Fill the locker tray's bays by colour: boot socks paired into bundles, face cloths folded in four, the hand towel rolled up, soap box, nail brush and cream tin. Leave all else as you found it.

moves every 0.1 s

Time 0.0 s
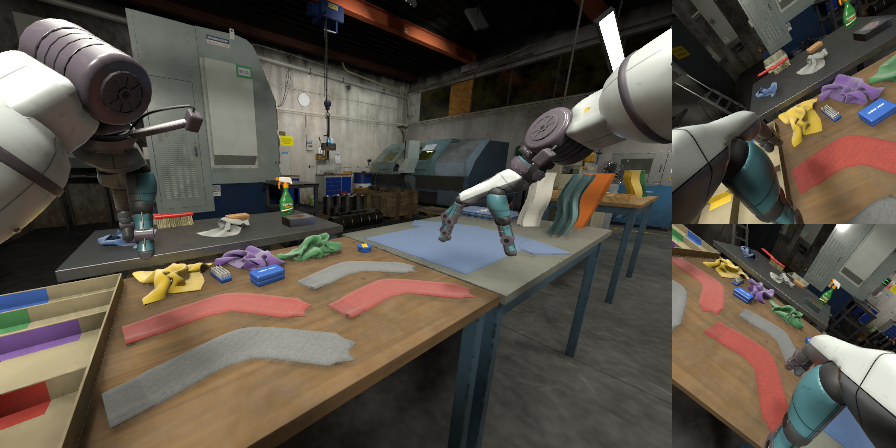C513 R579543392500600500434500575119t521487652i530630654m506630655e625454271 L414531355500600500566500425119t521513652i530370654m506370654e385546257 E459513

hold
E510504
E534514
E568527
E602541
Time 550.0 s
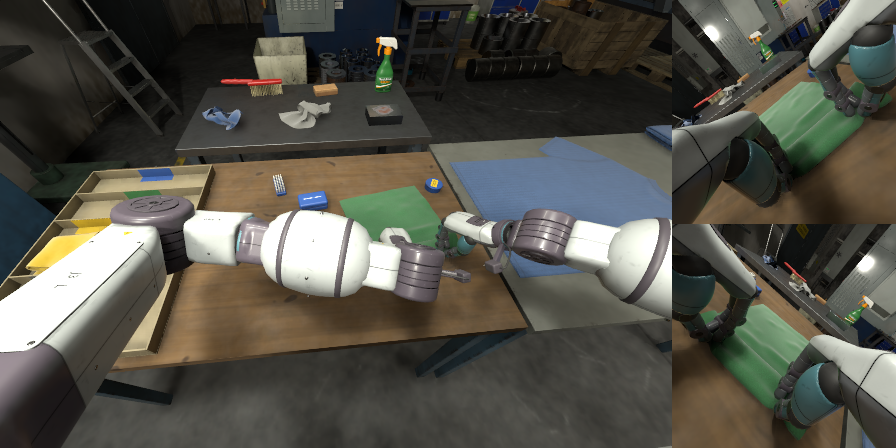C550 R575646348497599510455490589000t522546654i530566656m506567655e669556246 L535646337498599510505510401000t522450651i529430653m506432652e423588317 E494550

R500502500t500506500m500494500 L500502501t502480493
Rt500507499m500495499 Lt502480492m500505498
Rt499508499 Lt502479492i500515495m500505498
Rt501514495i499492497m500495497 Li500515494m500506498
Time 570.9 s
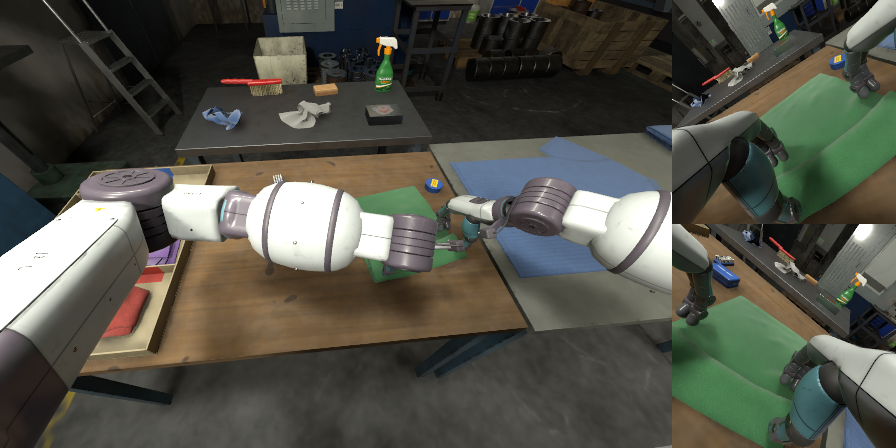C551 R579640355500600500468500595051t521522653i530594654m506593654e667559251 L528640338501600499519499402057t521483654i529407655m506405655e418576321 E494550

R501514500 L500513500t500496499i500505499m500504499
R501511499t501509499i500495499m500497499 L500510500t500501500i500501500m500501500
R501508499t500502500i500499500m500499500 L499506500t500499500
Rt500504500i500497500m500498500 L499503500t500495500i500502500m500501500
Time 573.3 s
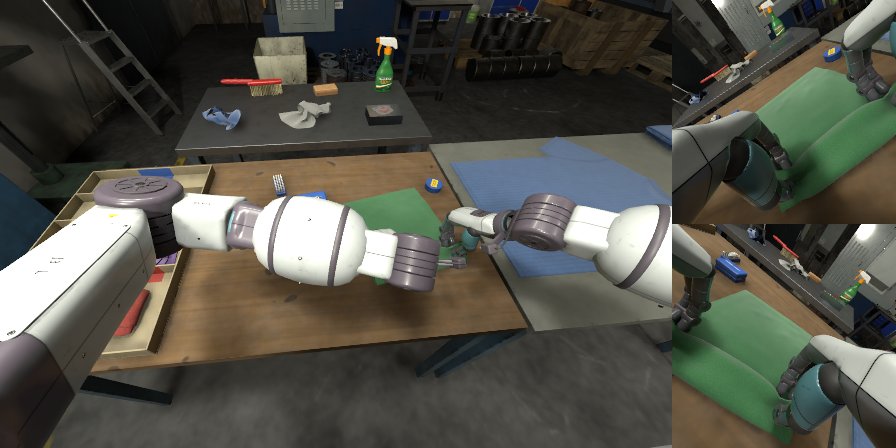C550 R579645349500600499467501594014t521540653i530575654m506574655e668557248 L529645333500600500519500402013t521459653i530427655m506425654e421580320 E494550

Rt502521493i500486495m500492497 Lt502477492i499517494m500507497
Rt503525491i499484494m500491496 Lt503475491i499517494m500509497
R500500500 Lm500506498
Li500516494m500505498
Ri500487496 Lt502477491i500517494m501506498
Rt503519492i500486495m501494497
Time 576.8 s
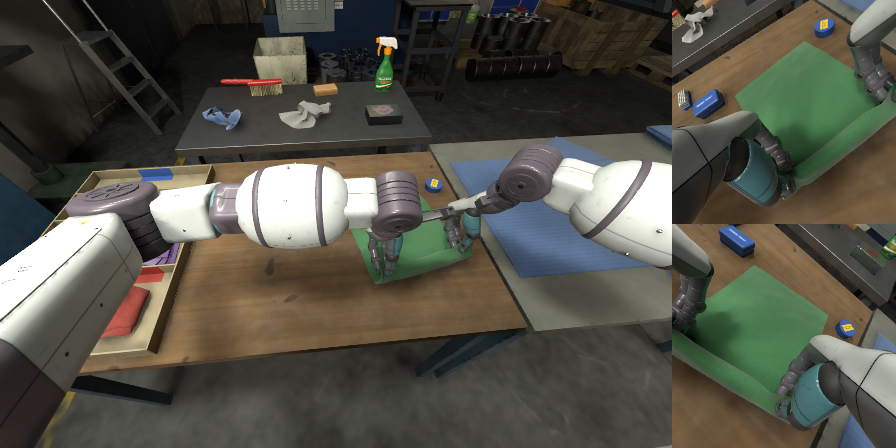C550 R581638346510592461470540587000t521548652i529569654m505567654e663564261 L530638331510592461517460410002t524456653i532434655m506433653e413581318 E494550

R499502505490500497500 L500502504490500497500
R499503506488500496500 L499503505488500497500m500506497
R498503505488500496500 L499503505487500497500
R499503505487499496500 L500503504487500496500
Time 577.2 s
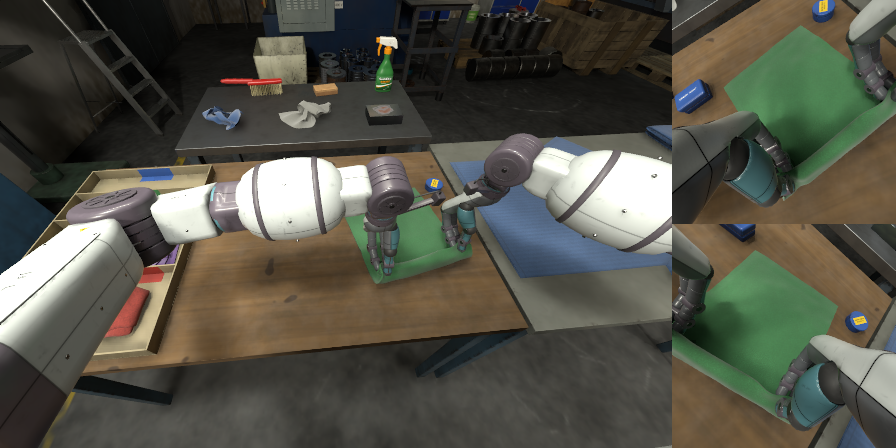C551 R580639347514584447472554579000t521548652i529569654m505567654e658570269 L530639331514583447515445418002t523456653i531434654m505434653e412583316 E494550

R499503505487499497500 L499503505488500496500
R499504506488500497500 L499504506488500496500t502470488e499504498
R498505506488500496500 L499505506487500497500
R498506507487500496500 L499506506487500497500
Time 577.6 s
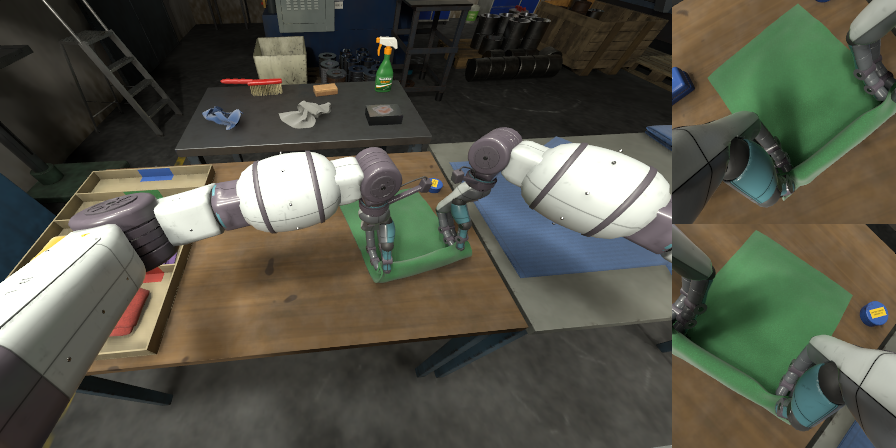C550 R580640348517573433475568568000t521548652i529569654m505567654e652575278 L530640333517572433512431429002t523456653i530434654m505434653e412585316 E494550

R497508507487499496500 L499507505487500496500i498518492
R498507506489499496500 L498507505489499496500
R498506504491500497500 L498507504491500497500
R499503503494500498500 L499504503495500499500
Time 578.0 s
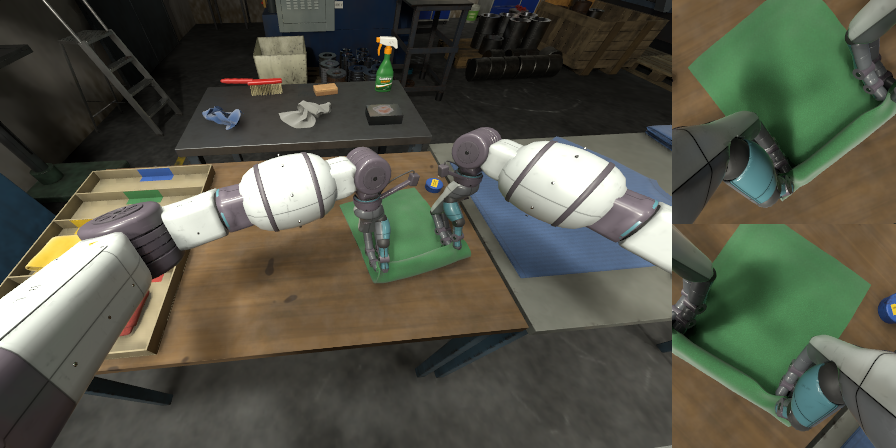C551 R580642350520561423478579557000t521548652i529568654m505567654e644580286 L529643334520560423508420440002t521456653i527434654m505434653e414589314 E494550

hold
L500500500
hold
hold
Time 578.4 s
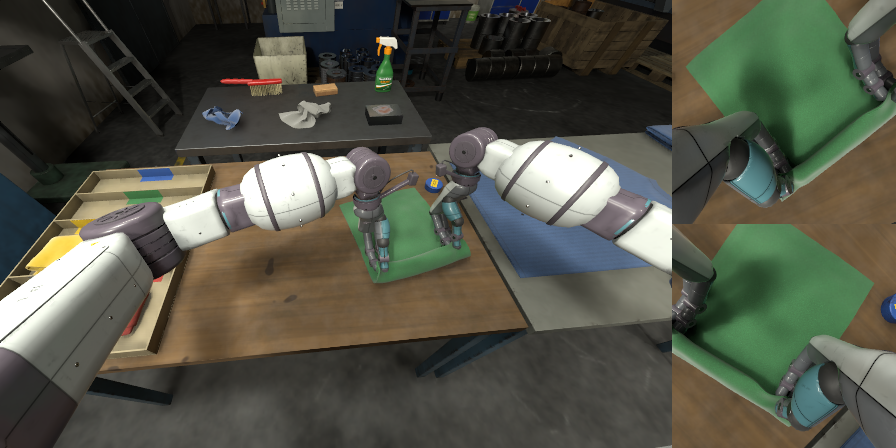C550 R579642350521560423478580556000t521548652i529568654m505567654e643581288 L529643335521560423509420440002t521456653i527434654m505434653e414590314 E494550

R500501502 L499501502
R500502504 L498501504499500500500
R499502505 L497501505
R498502504499500499500 L496501505499500499500
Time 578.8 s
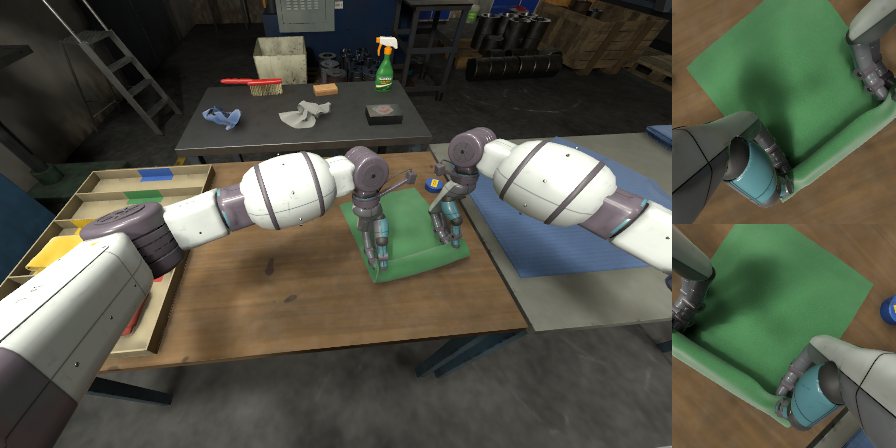C551 R579643352520560423478580556000t521548652i529568654m505567654e642581288 L528643336521559422509420441002t521456653i527434654m505434653e414590314 E494550

R498501504 L496501505
R498500504 L497501505499500500500
hold
hold
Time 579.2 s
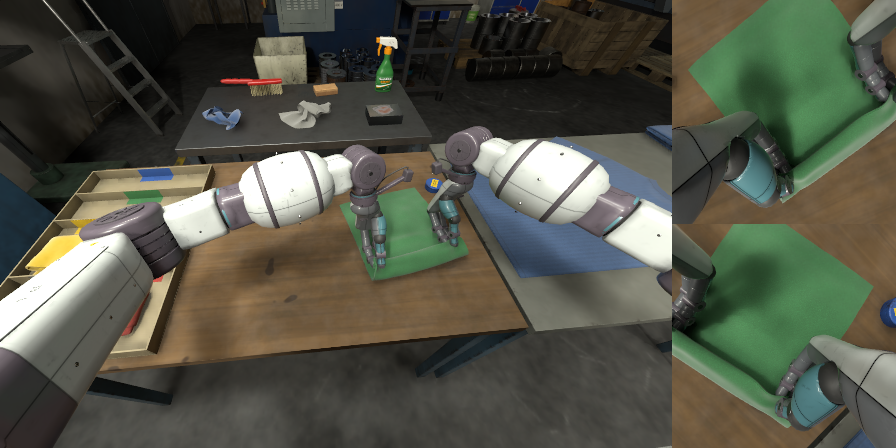C551 R579643353521559422479580556000t521548652i529568654m505567654e641582290 L528643338521559422508419442002t521456653i527434654m505434652e414590314 E494550

hold
L499500500
hold
L500499499t504472490i502516493m501505498
L501498498t502483495i502507497m501500500
L501496497t501496499i502497500m501495502
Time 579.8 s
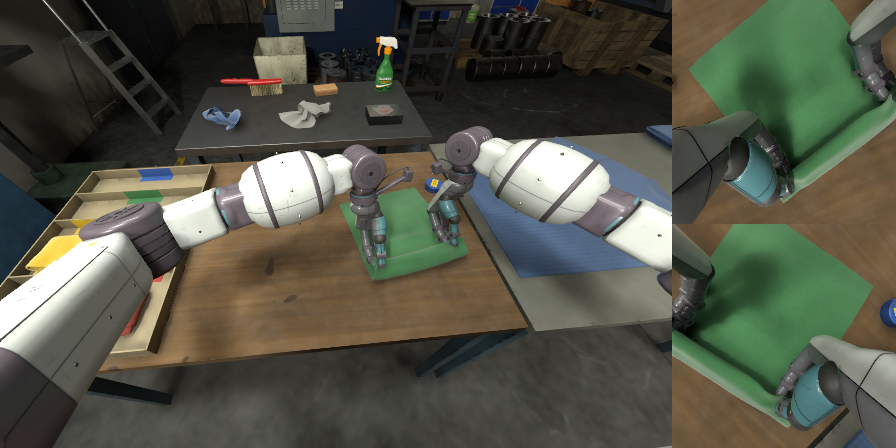C551 R579643353521559422478580556000t521548652i529568654m505567654e641581290 L528643337521559422509419442002t522456654i529433654m506433653e414590314 E494550

L501495497t500504499i501491500m500491501
L501495497t500501500i501496500m500496501
L501496497t500504500i500494500m500495500
L500497497t500506500i500493500m500494500
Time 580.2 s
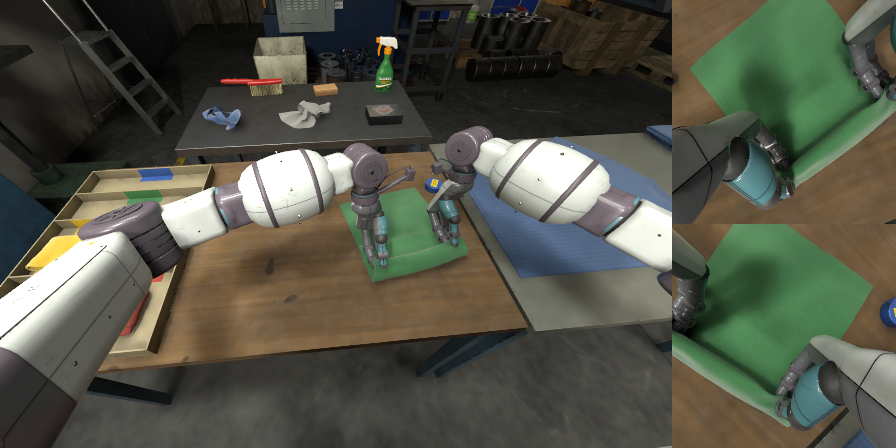C550 R579643353521559422478580556000t521548652i529568654m505567654e641581290 L528641336521559422508419442012t521458653i530426655m506426655e414589314 E494550

Lt500507500i500493500m500493500
hold
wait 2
Lm500498500
hold
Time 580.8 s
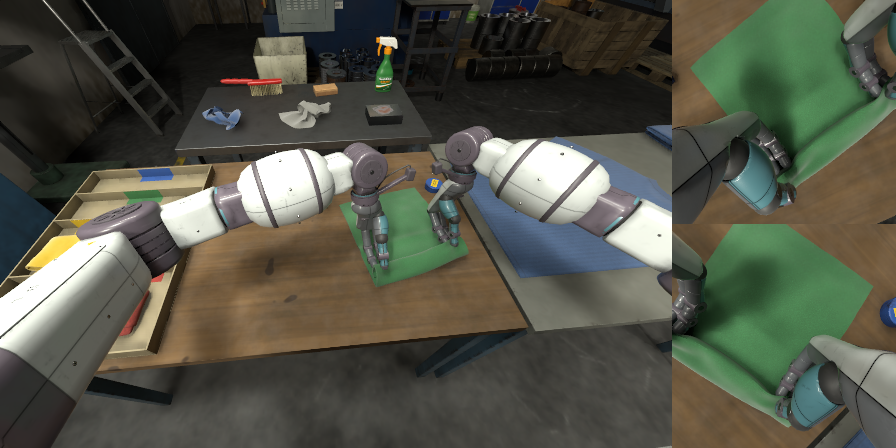C550 R579643353521559422478580556000t521548652i529568654m505567654e641581290 L528641335521559422509419442025t521465653i530419655m506419654e413589314 E494550

L500500501
L500499504
L499497507
L499495510
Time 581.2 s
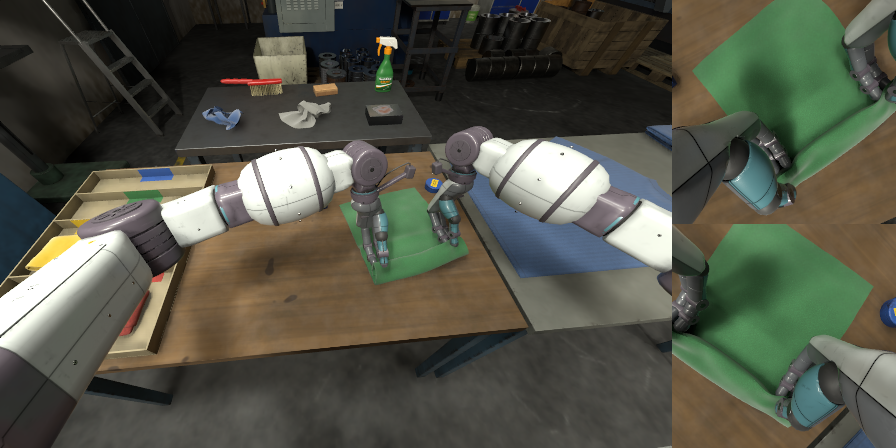C550 R579643353521559422478580556000t521548652i529568654m505567654e641581290 L528640337521559422509419442026t521465653i530419655m506418654e414589314 E494550

L499494512
L499492510
L499491506501501500500t500502500i500499500m500499500
L500490501506501500500
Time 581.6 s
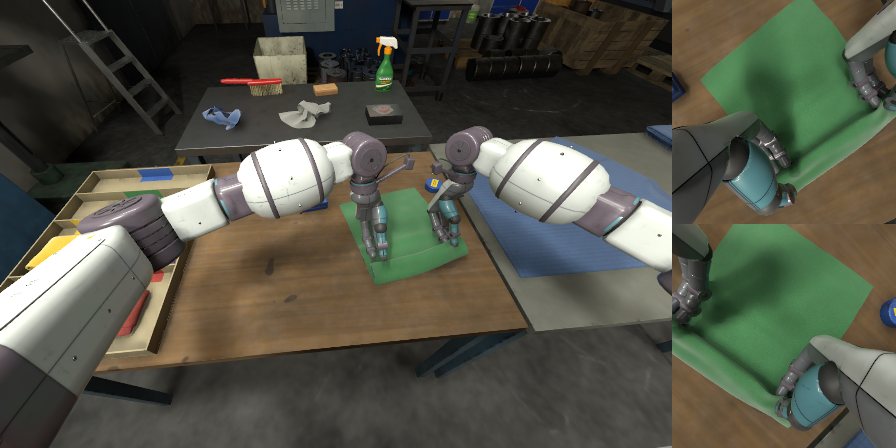C551 R579643353521559422478580556000t521548652i529568654m505567654e641581290 L527637341520559422508420441028t521466653i530418655m506417654e415587316 E494550

L501490498512502501500i500498500e493487503
R500500500 L503490495515502502500t500502500i500498500m500499500
L504490494516502502500m500499500
L506492491516502502500t500502500i500498500m500498500
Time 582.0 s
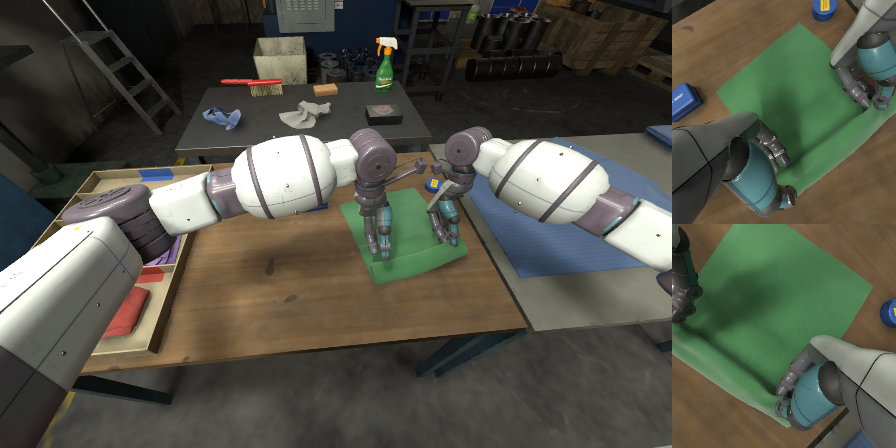C550 R579643353521559422478580556000t521548652i529568654m505567654e641582290 L528634340517575436508434425031t521468653i530416655m506416654e412582317 E494550

L506491491515502502500
L506493490512502502500t500502500i500498500m500498500
L504495491509502501500
L502498494505501500500
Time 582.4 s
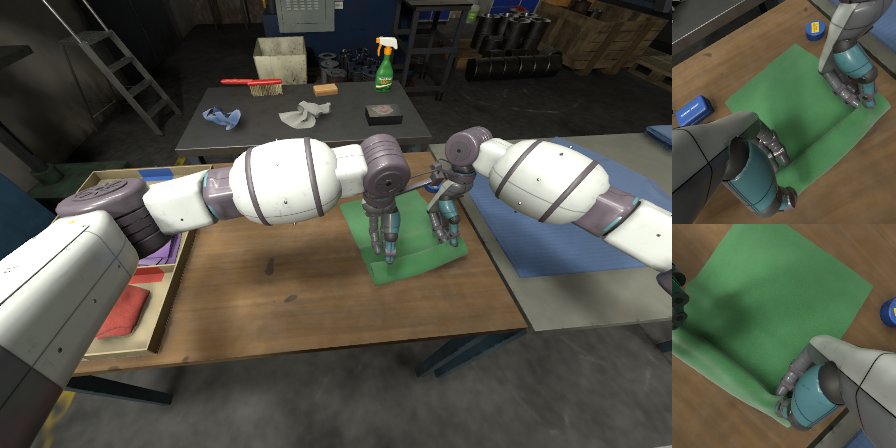C550 R579643353521559422478580556000t521548652i529568654m505567654e641582290 L530631336514585448507447415035t521470653i530414655m506414654e411579318 E494550

hold
L500500500
hold
hold
R501499499t503523491i501485494m501493497
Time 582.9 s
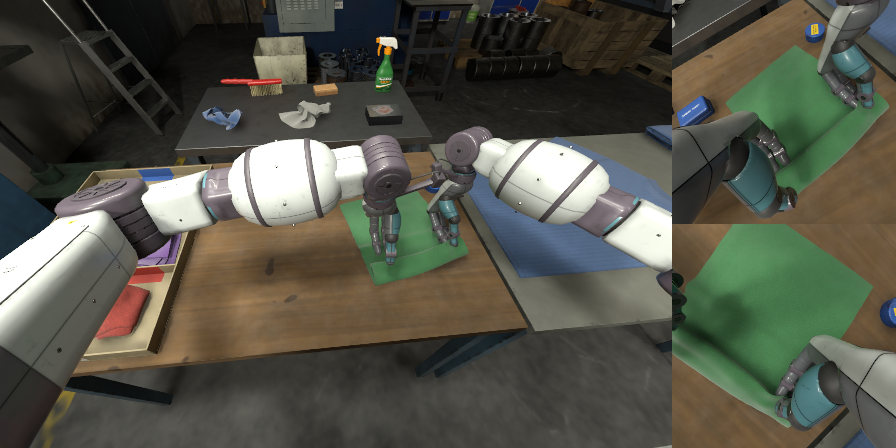C551 R579643353521559422478580556000t521548652i529568654m505567654e641582290 L530631336514585449507447415036t521470653i530414655m506414654e411579318 E494550

R501497497t502512496i501492497m501498498
R501496496499500501500t500498500i500503500m500506500
R501496496t499497501i499503501m500505501
R501496497t499493501i500507501m500507501
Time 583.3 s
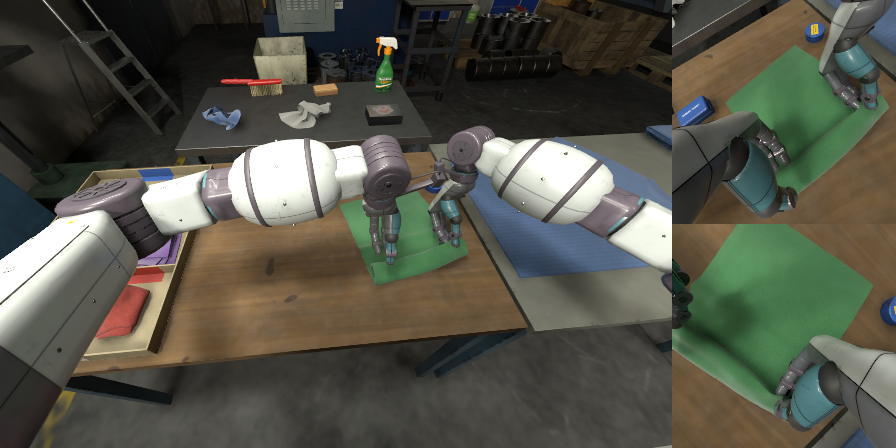C550 R579642352521559422478580555005t522546652i530571654m506572654e642581289 L530631336514585449507447415036t521470653i530414655m506414654e411579318 E494550

R501496498t499489501i500509501m500509501
R501497499t500490500i500509500m500509500
Rm500505500
hold
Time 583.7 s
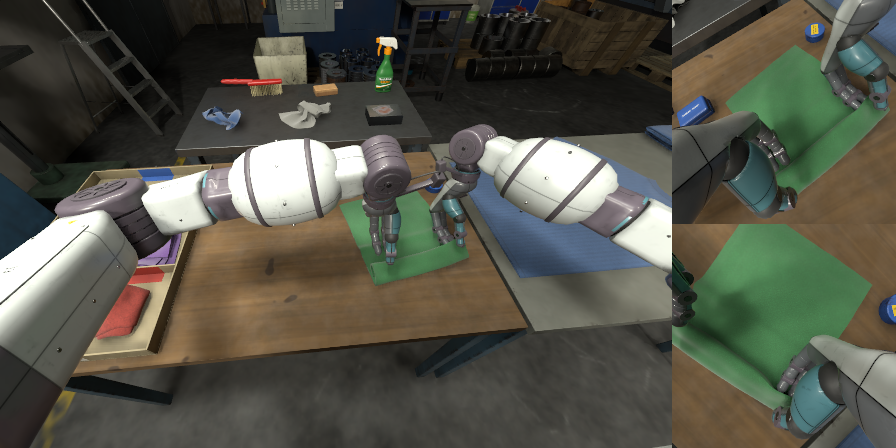C550 R579641351520559422478580555025t521535653i530581655m506581654e642581289 L530631336514585449507447415036t521470653i530414655m506414654e411579318 E494550

Rm500501500
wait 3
R499498503 L500500499501500501500
R498496507 L501500498503500501500t501501500i500499500m500499500
R497493510 L501500497505501502500
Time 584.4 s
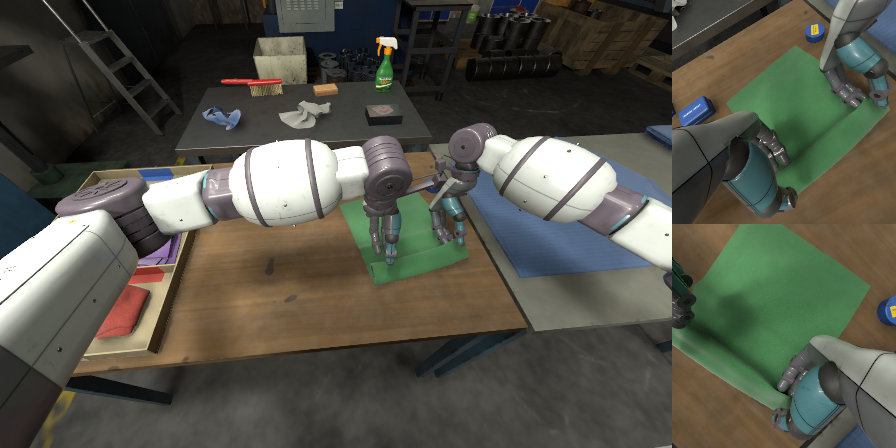C550 R579640352520559422478581555026t521534653i530581655m506581654e641581290 L530631336513586450507449414036t521470653i530414655m506414654e411579318 E494550

R497492511m500501500 L501499496506501502500m500499500
R497491508502500500500 L501499496507501502500t500501500i500499500m500499500
R497492504504500501500t500498500i500502500m500502500 L501500496507500502500t500502500i500499500m500498500e501494503
R499491499510499503500m500502500e514490488 L502501495508500502500i500499500
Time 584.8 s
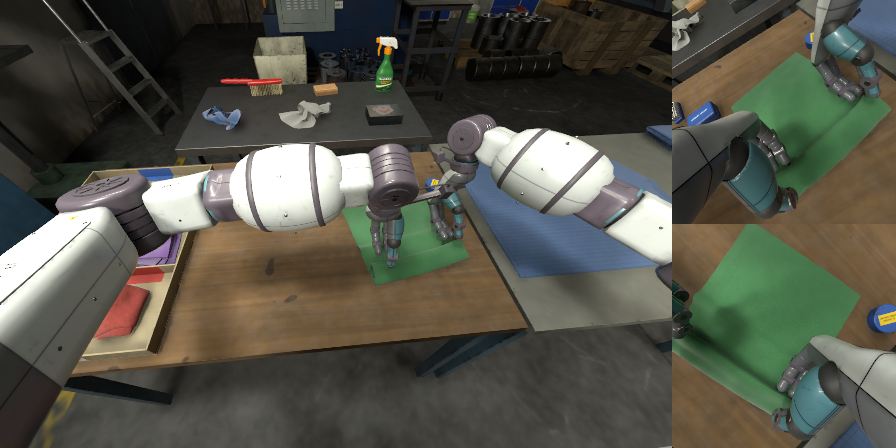C551 R578637356520561423477579557028t521534653i530582655m506582654e640580291 L531631335511590458508457410038t522471653i530413655m506412654e412578318 E494550

R500490495515499506500i500502500 L503500495509501502500i500499500
R501489491518498507500t500497500i500503500m500503500 L503500495509501503500t500502500i500498500m500499500
R501490488518498507500t500498500i500502500m500502500 L503500495509501503500m500499500
R501490488518499507500t500496500i500504500m500504500 L503500496509500502500t500502500i500498500m500498500
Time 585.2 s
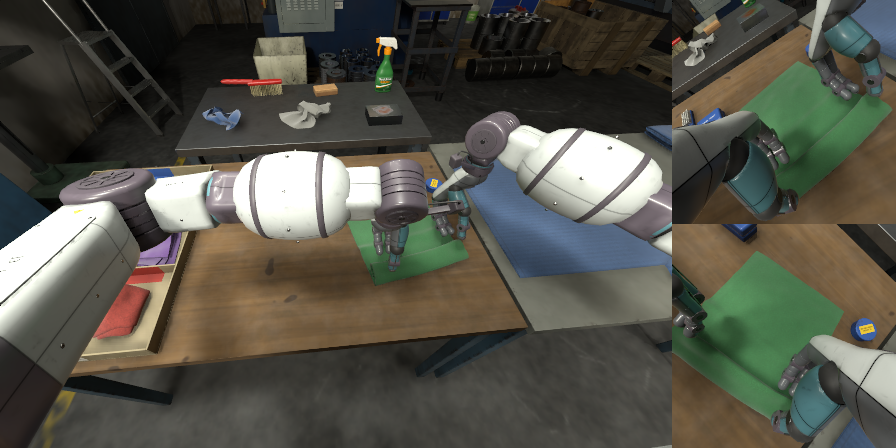C550 R577633354517578440470562572034t521531653i530585655m506586654e650575281 L532632334507595469508469405042t521473653i530411655m506411654e414576320 E494550

R501492488518499507500t500498500i500502500m500501500 L503502496510500502500
R500494487518499507500t500495500i500504500m500504500 L503502496510500502500t500502500i500499500
R500496487518498506500t500498500i500501500m500501500 L503502495509501503500m500499500
R500499487518499506500t501497500i500503500m500503500 L502502495509501503500t500501500
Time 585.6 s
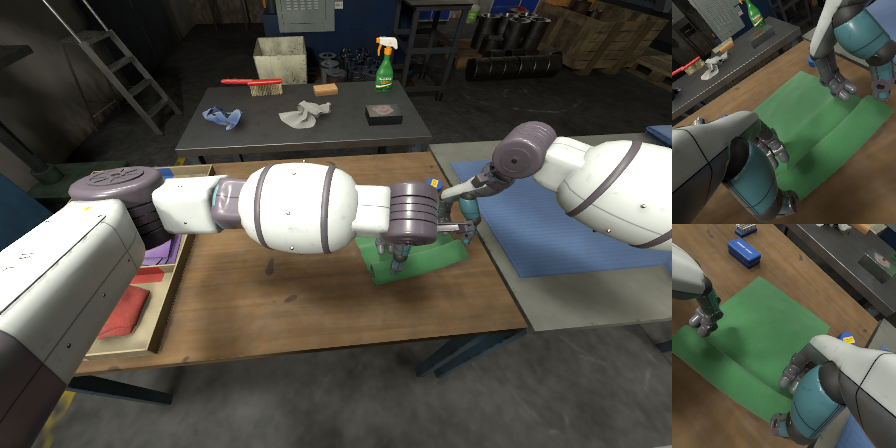C551 R577631350511592461464540584041t521527653i530589655m506589654e660567266 L533632332504598483509482402045t521475653i530409655m506409654e417575321 E494550

R500502488519499506500 L502503495510500503500e510495505
R500504488519499506500 L502505496511500503500
R500506488519499506500m500501500 L502505496511500503500
R501509489519499507500 L503506496511500503500
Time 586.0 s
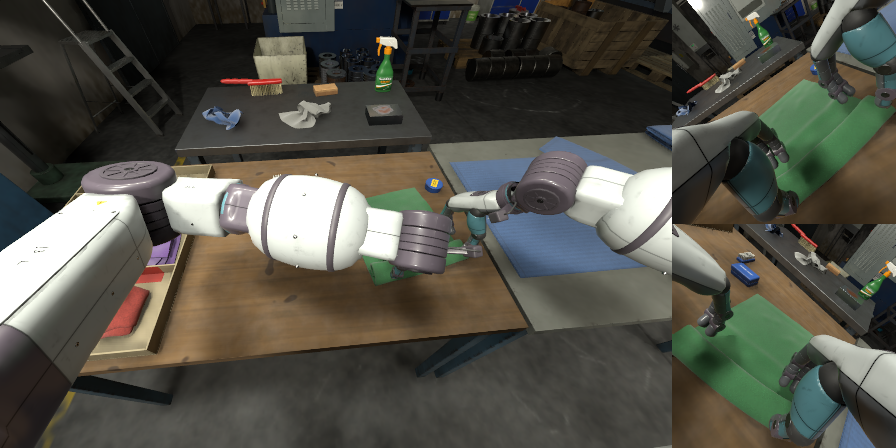C550 R577632346505599487461514591045t522526653i530591655m506591654e667556252 L533634331501600497508497400046t521475653i530409655m506409654e421574322 E494550

R501511489518498506500 L503507496510500503500
R501510491515499505500 L503506496508500503500
R501508493511499504500 L501504497506500502500
R500505496506499503500
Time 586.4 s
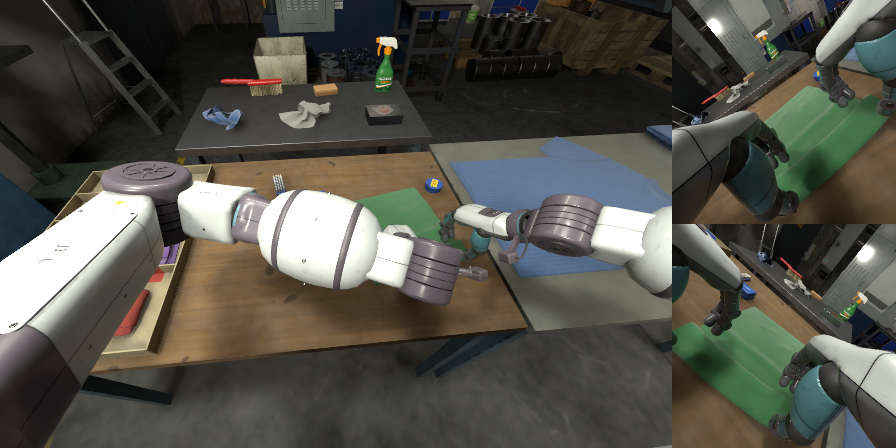C550 R577636344498600508459492591045t522525653i530591655m506591655e670547243 L534636330497600509509509401046t521475653i530409655m506409654e426575323 E494550

hold
hold
hold
R501500500
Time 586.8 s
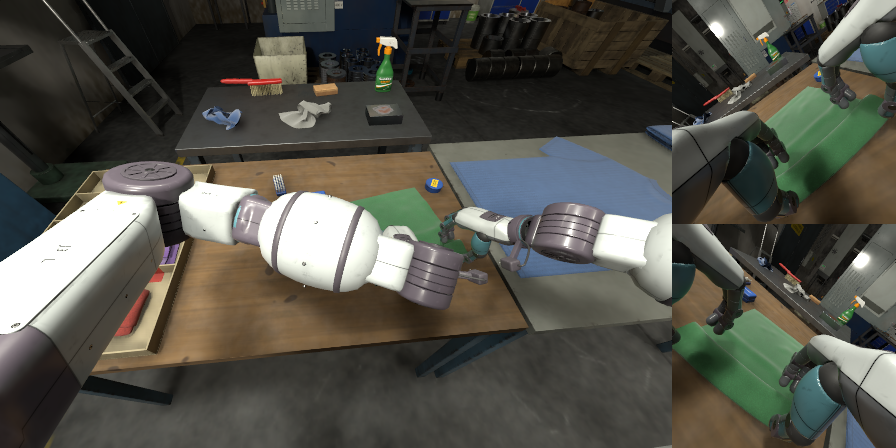C551 R577637343497599510458490590045t522525653i530591655m506591655e671546242 L534636330497599510509510401046t521475653i530409655m506409654e426575323 E494550

R501501501t500496500i500504500m500503500 L501502501t500503500i500496500m500497500
R500503502498500499500 L500504502499500500500
R500506504497500499500m500503500 L500508504497500499500e496501499
R500509505496500498500t500495500i500504500m500505500 L499510505496500498500t500505500i500496500m500496500
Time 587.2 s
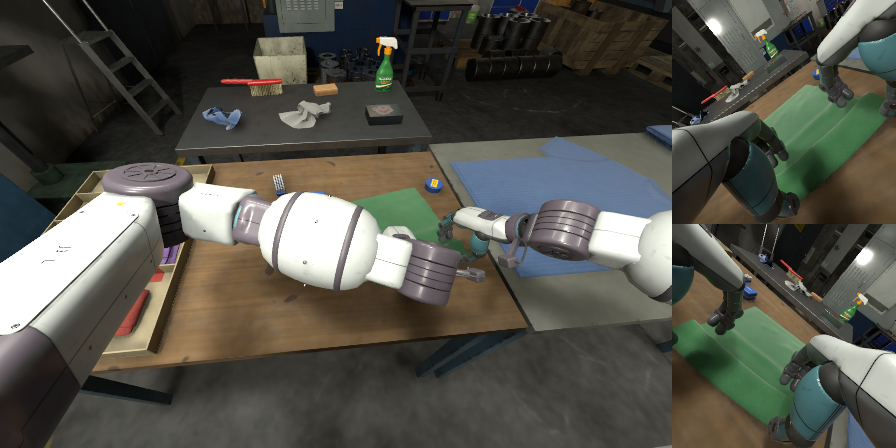C550 R577638344498600507458493591052t522522653i530595655m506595655e670548243 L534638331498600507509507401052t521478653i530405655m506406655e425575323 E494550

R501511504t500495500i500505500m500505500 L499512504497500499500t500506500i500495500m500495500
R500512502498500499500 L499513501498500499500
R501512500 L499513500
R500512499499500500500 L499513500
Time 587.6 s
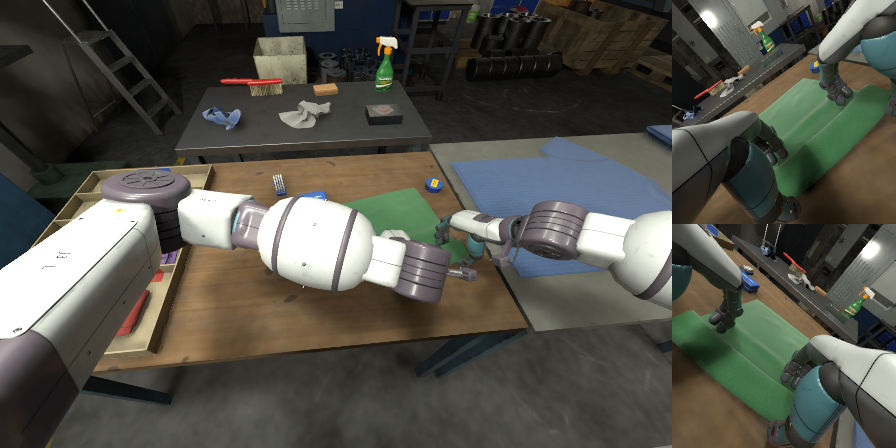C551 R577643345499600504458496591061t521517653i530599655m506599655e669552245 L534643332499600505509505400062t521483653i530401655m506401655e424578322 E494550

R499511499 L499510501
R500509500 L499508501499500500500e499500500
R500506500 L499505500
L500502500
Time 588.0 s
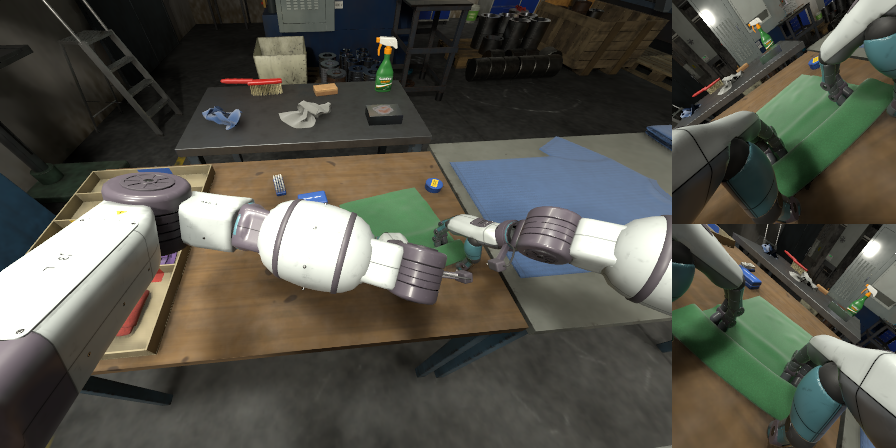C551 R577646345499600504458496591061t521517653i530599655m506599655e669554246 L533646332499600504509504400062t521483653i530401655m506401655e423579321 E494550

hold
hold
R499500502t500502500i500497500m500497500 L500500501t501497500i500503500m500503500
R498499504t500506500m500498500 L500500503t501493500m500502500
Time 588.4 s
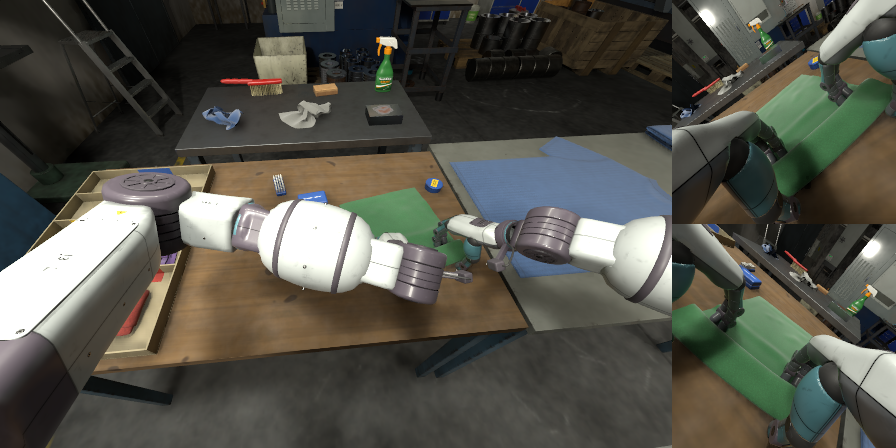C550 R577646345499600504458496591059t521518653i530598655m506598655e669554246 L533646332499600504509504400059t521482653i530402655m506402655e423579321 E494550

R497499505t500502500i500499500 L500499504t500497500i500501500
R497498505499500500500t500504500i500497500m500497500 L500499504t500496500i500503500m500503500
R498498504497500499500t500501500i500499500m500499500 L500498503497500499500t500499500i500501500m500501500
R498498503495500498500t500507499i500495499m500497499 L500498503494500498500t501488498i499508499m500504499
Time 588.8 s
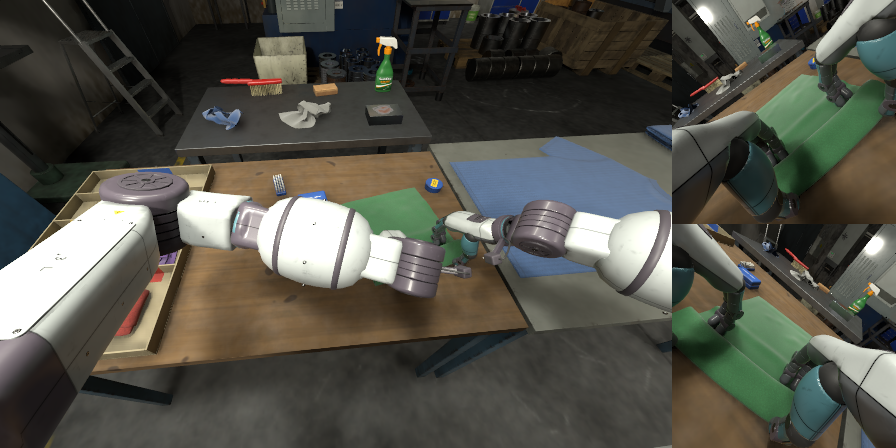C550 R576645347500600501458499591052t522522653i530595655m506595655e668557247 L533646333499600501509501400052t522477653i530405655m506405655e423579321 E494550

R499499502492500498500t500499500i500498500m500498500 L499497504492500497500t499500500i500502500m500501500
R499498503491500498500t500502500i500496500m500496500 L499498503491500497500t500499500i500503500m500504500
R500497503491500498500t500504500m500499500 L499498503491500498500t500499500i500502500m500502500
R499497503491500497500t500500501i500499500m500499500e494508514 L500498503491500498500t500501500i500501500m500501500e493497499
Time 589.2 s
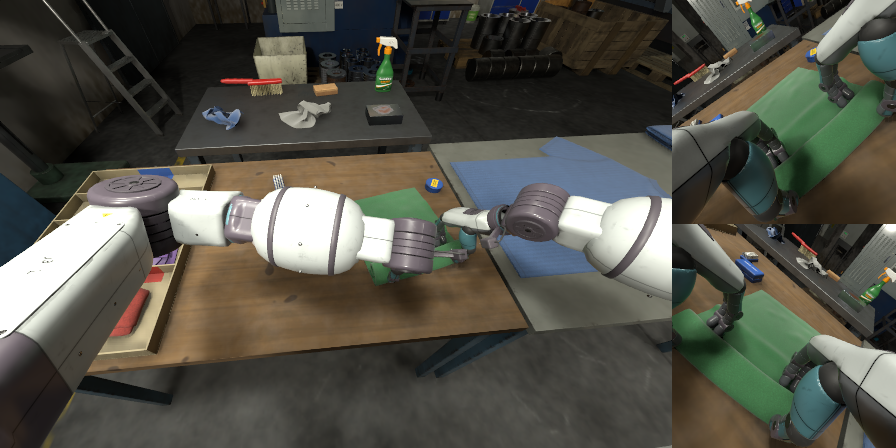C551 R576645347502599489458511590045t522526653i530591654m506592654e667560251 L533645334502599489508489401044t522473653i530409654m506408654e419579320 E494550

R499497503491500497500 L500497503491500497500
R498497504491499497500t500503500i500496500m500497500 L500497503491500497500t500497500i500503500m500502500
R499498503490500497500t500501500i500499500m500499500 L498499503491500497500t501489499i500507499m500504499
R499498504490500497500t500501500 L498498504491500497500t500501500i500501500m500501500
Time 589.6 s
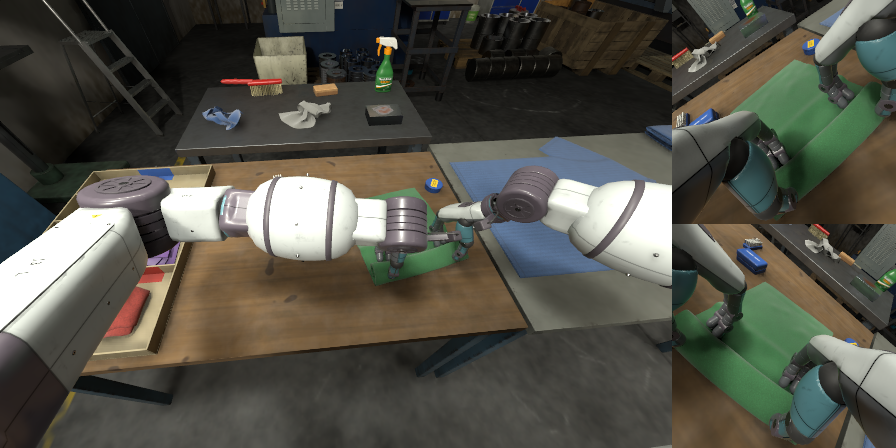C551 R576644348506597476459524588043t522527653i530589654m506591654e664564257 L533644335506597477508476403036t522468652i530414654m506410654e417579320 E494550

R499499504491500498500t500505500i500498500m500499500 L498498503491500497500t500502500i500499500
R499499504491500498500t500501500i500499500 L500497503491500498500t499504501m500500501
R499499503491500497500t500502500i500499500m500499500 L500498503491500498500t500499500i500501500
R499498504491500497500t500505499i500496500m500498500 L499498504491500497500t500494500i500504500m500502500e495499499
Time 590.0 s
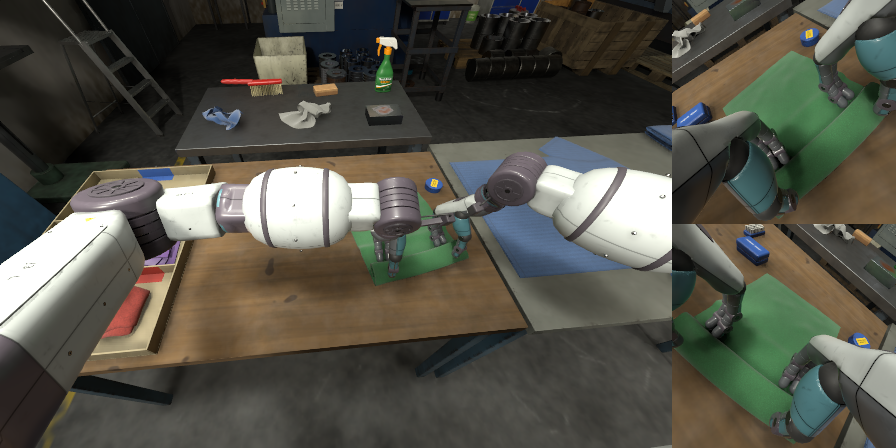C550 R575643349509593464459536584040t522529653i530588654m506590654e661569264 L533643336509593465507464407040t522472653i530412654m506410655e415580319 E494550

R498499503491500497500t499500500i500499500 L498499504491500497500t500499500i500501500m500502500
R498499504491500497500t500499500 L498498505491500497500t500497500i500501500
Lt500503500i500498500m500501500
hold
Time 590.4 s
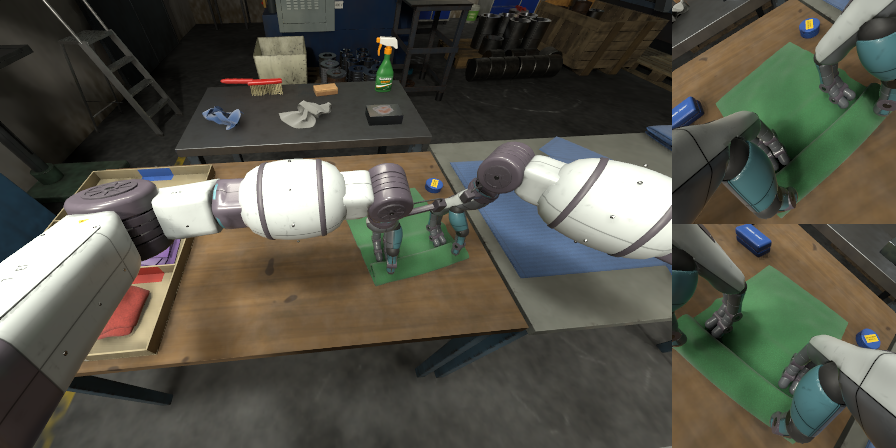C551 R575643349512589456461545580038t522529653i530587654m506588654e657572269 L533643336512589455505455411037t522470653i530413654m506412655e413580318 E494550

Rt500499500
hold
hold
R501500499503500501500 L500500499503500501500
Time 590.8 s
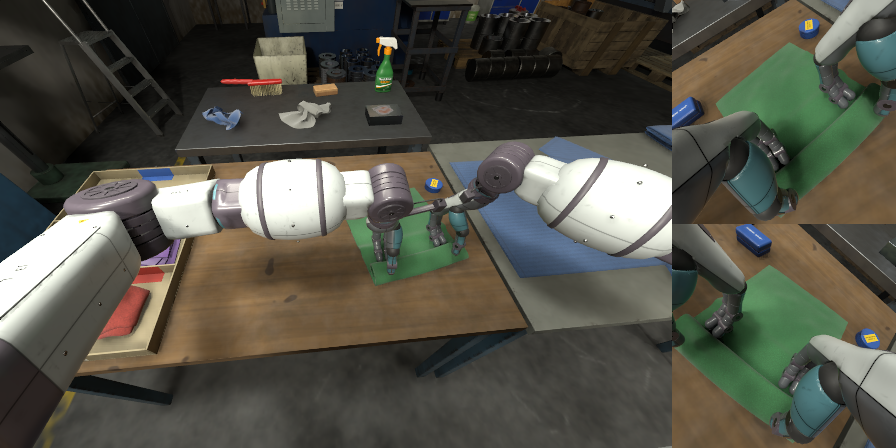C550 R575643350512589456461545580039t521528653i530587654m506588654e657572270 L533642336512589456506455411039t522472653i530412654m506412655e413580318 E494550

R501499497506500502500t500499500i500501500 L500500497507500502500
R503498494511500503500 L501499494511500503500
R503499493515500504500i500501500m500501500 L502500492514500504500t500501500i500499500m500499500
R503500492516500505500 L502500493516500505500
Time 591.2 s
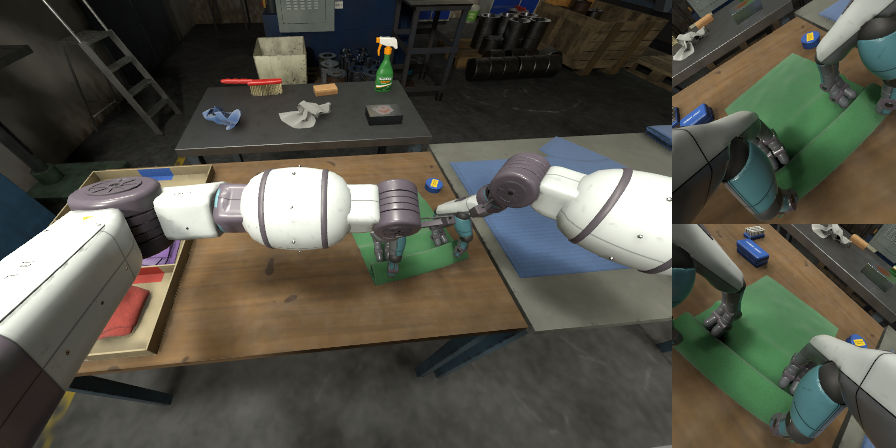C550 R576643348508595471459530586040t521528653i530588655m506588654e661568262 L533643335508595471507470405040t521472653i530412654m506412655e414579319 E494550

R502500493516500505500t500499500i500501500 L501501494517500505500t500501500i500499500e511494506
R501501495517500505500 L502502495516500505500m500499500e512494506
R501502496516500505500 L502502495515500504500e514496505
R501503497512500504500 L502503497512500503500
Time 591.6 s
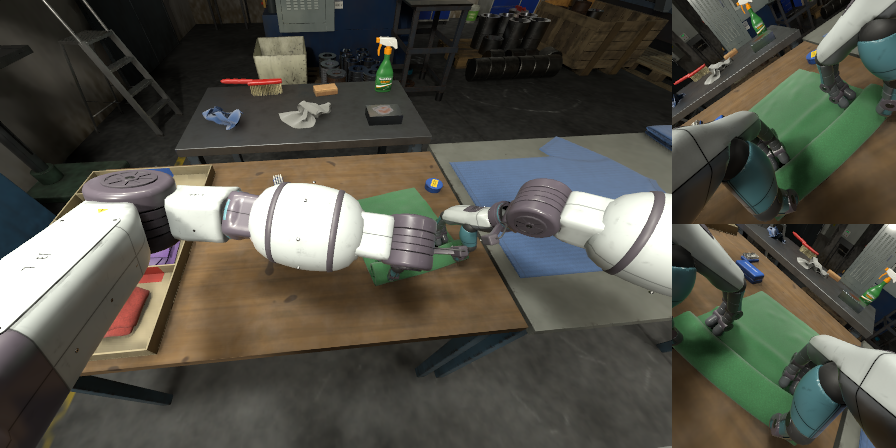C551 R576643347502600492458508590042t521527653i530589655m506589654e667560252 L533643334502600493508492401041t521473653i530411654m506411655e419577321 E494550

R500505498508500503500 L501505497508500503500
R499505498506500502500 L501506499505500502500
R500505499504500501500 L500504500504500501500
R501503499 L499503500
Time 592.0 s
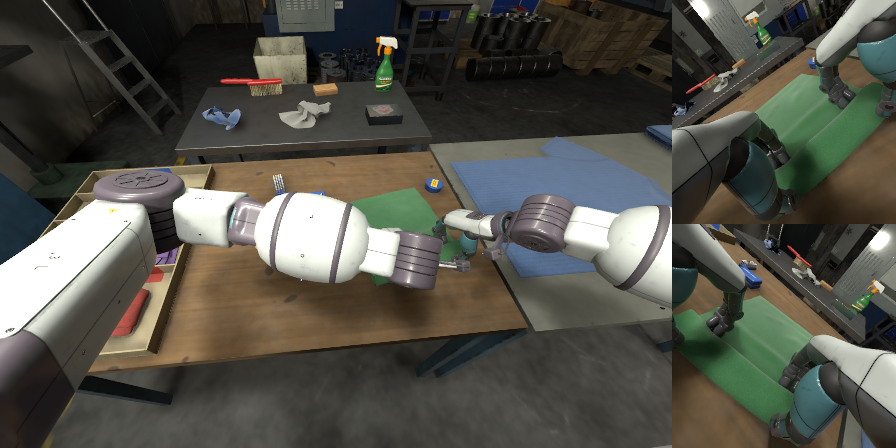C551 R576645347500600500458500591042t521527653i530589655m506589654e668557248 L533645334500600500509500400041t521473653i530411654m506411655e421578321 E494550

hold
hold
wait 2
R500501500 L500501500
R500502500 L500502500
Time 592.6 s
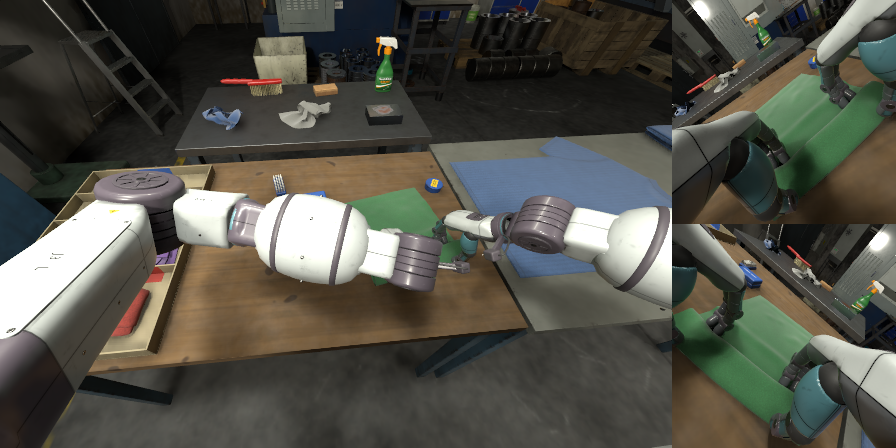C551 R576645347500600500458500591042t521527653i530589655m506589654e668557248 L533646334500600500508500400041t521473653i530411654m506411655e421578321 E494550

R500503500 L500503500
R500503500 L500503500
R500503500 L500503500
R500503500 L500503500
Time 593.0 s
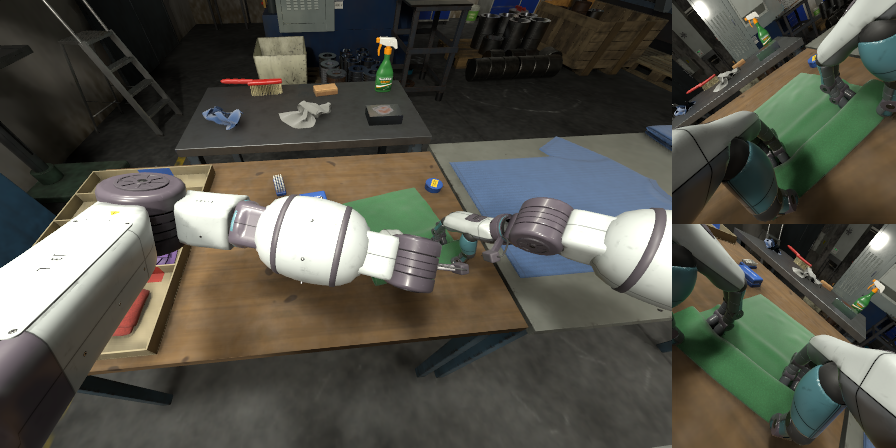C550 R576646347500600500458500591042t521527653i530589655m506589654e668558248 L533646334500600500508500400041t521473653i530411654m506411654e421579321 E494550

R500503500 Lt500501501
R500503500t500502500i500499500m500499500 Lt500500501i500501500m500502500
R500503500t500504500i500498500 L500503500t500498500m500501500
Rt501511498i500493499m500497499 Lt501489498i500507499m500504499
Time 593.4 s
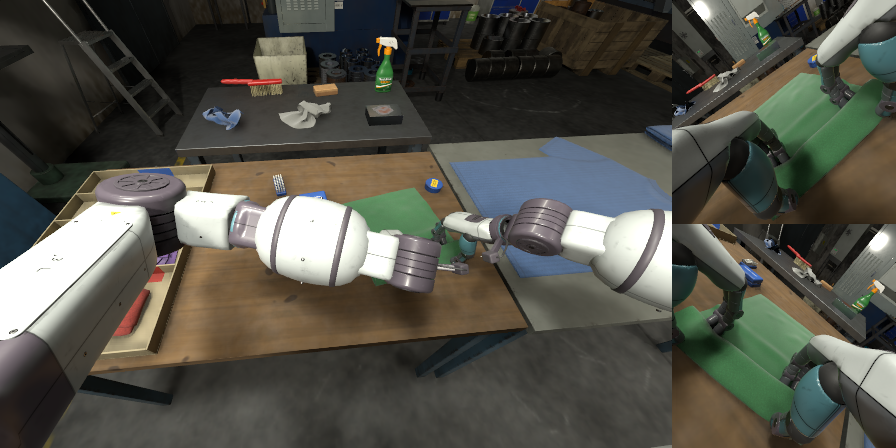C550 R576647347500600500458500591039t521529653i530588654m506588654e668558249 L533647334500600500508500400040t521472653i530412654m506412654e422579321 E494550

Rt502518496i500488498m500494499 Lt502481495i500512497m500507498
Rt502520495i500486497m500493498 L500502500t502479495i500513497m500508498
Rt501518495i500487497m500493499 Lt501482495i500512497m500507498
R500502500t500511497i500491498m500495499 L500502500t500491498i500507499m500505500
